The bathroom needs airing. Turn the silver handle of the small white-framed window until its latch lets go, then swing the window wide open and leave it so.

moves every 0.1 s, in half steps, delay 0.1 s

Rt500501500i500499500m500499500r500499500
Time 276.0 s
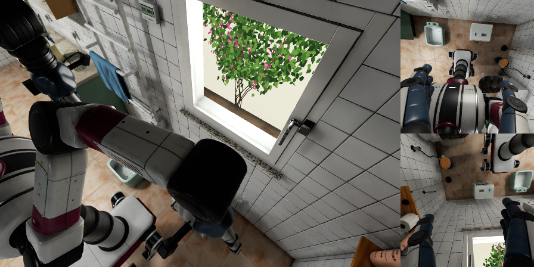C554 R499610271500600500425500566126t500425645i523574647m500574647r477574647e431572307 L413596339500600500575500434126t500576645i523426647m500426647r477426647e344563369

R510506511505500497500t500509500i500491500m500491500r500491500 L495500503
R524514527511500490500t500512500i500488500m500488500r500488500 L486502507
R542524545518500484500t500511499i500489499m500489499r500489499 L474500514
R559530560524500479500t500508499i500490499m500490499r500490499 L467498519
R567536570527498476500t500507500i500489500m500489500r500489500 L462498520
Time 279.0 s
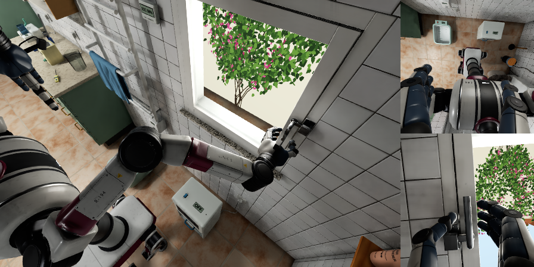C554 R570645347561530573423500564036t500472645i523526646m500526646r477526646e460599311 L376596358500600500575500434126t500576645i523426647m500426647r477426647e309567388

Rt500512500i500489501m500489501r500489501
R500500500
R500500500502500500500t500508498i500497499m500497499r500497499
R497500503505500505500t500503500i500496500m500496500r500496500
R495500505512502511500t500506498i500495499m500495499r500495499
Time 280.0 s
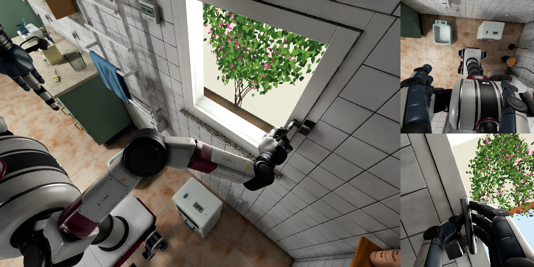C554 R569646351557525578427472562000t500492642i523509645m500505644r477501642e462599308 L377596358500600500575500434126t500576645i523426647m500426647r477426647e309567388

R474488514530500528500t500502500i500497499m500501501r500507503
R476486513528500528500t500502500i500498500m500501501
R478486513528502528500t500501500i500499500m500502501r500505502
R480484514530502528500t500501499i500501500
R482482514530502528500t500501499m500503500r500503501
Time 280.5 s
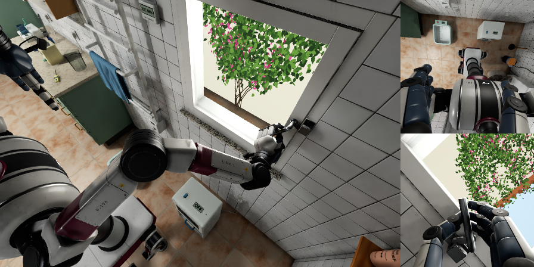C554 R564643354553518583439440552002t500488645i523508646m500507646r477507645e463595304 L377596358500600500575500434126t500576645i523426647m500426647r477426647e309567388

R485480513530502530500m500502500
R485478513530502530500t500501500i500502501m500503501r500503501
R486476513528502528500t500503500i500502501
R487474511528502528500
R487470509530502530500t500505499
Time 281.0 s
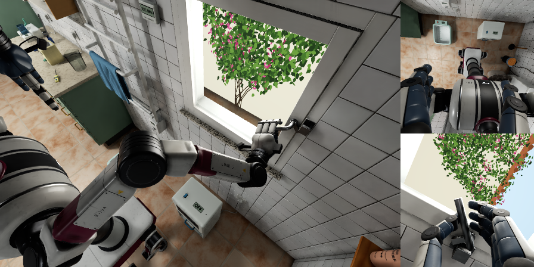C554 R562638357552509585459415534010t500483646i523510646m500510646r477511646e464592300 L376596358500600500575500434126t500576645i523426647m500426647r477426647e309567388

R488468507530502530500t500507498
R490466506528502529500t500508498
R490466500526504529500t500508497
R480464489526506529500t500509497
R467464475526506529500
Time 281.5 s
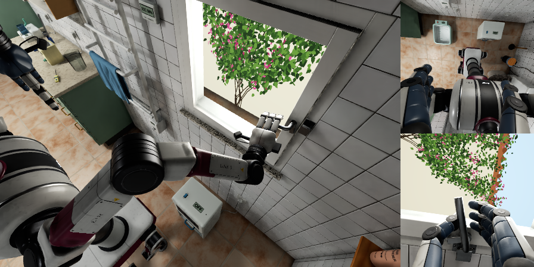C554 R559631358553502585485402512008t500485646i523511646m500511647r477511646e463587294 L377596358500600500575500434126t500576645i523426647m500426647r477426647e309567388

R444468453521506524500t500508497
R421474437516506518500t500508497e450434461
R405480433510502509500e443436463
R398482436t500512496
R393484441503494497500t500514495
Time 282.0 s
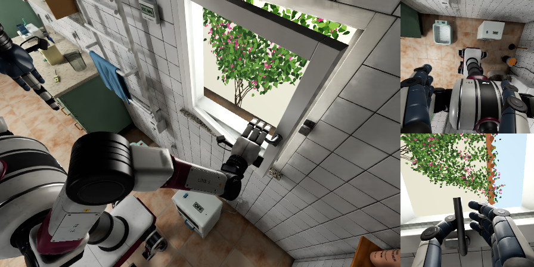C554 R542627344557499582502400497012t500481647i523511646m500511647r477511646e454573285 L377596358500600500575500434126t500576645i523426647m500426647r477426647e309567388

R392484447501490494500t500516494
R400484455501488494500t500517494
R414486464501488494500t500518493
R432486475501490494500t500519493
R449486483501492496500t500520492
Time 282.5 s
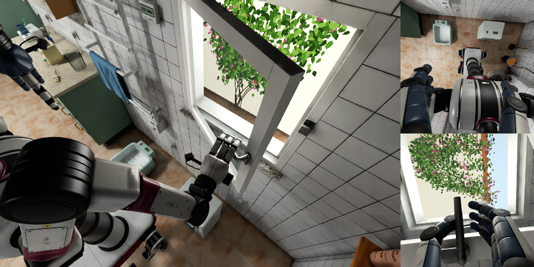C554 R518626332551496586499400495012t500481646i523511646m500511647r477511646e443564276 L377596358500600500575500434126t500576645i523426647m500426647r477426647e309567388

R469486490501494496500t500521492
Rt500522492
R496486499t500522492
Rt500518493
hold
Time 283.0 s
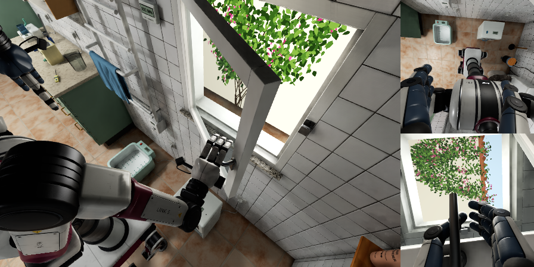C554 R512625330548493587496400494002t500491643i523511646m500511647r477510645e441562273 L376596358500600500575500434126t500576645i523426647m500426647r477426647e309567388

R500500498t500503496i500509500m500509500r500510501
R497504497t500491498i500517500m500517500r500519501
R495512495495500505500t500483500i500524500m500520500r500530501
R496522493t500470502i500525500m500523500r500540500
R495522486495498503500t500468502i500518500m500519500r500524499
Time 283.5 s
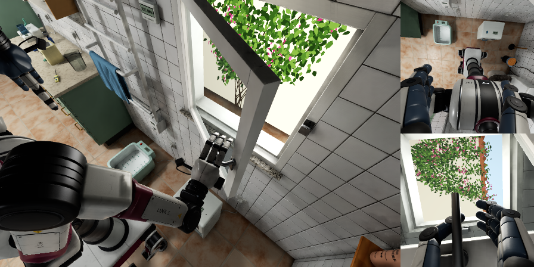C554 R512626330548494587497400495026t500483642i523529647m500527647r477531647e442562273 L376596358500600500575500434126t500576645i523426647m500426647r477426647e309567388

R490514473498496501500t500476502r500508500e500502500
R482504446498492501500r500497501e497502512
R476502420498488500500r500495501e503506519
R489502404500482500500e527512492
R512506400500478500500e548520456
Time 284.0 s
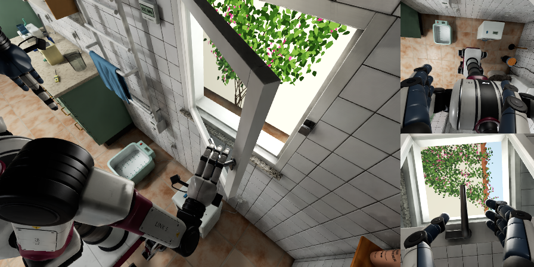C554 R508629317543496590498400497069t500456645i523542647m500543647r477544647e443563275 L376596358500600500575500434126t500576645i523426647m500426647r477426647e309567388

R540510405500476502500e565532438
R564514415500472502500e574544426
R582518436498472501500e579556429
R593520455498472500500e581570446
R598520479498474500500e578578468
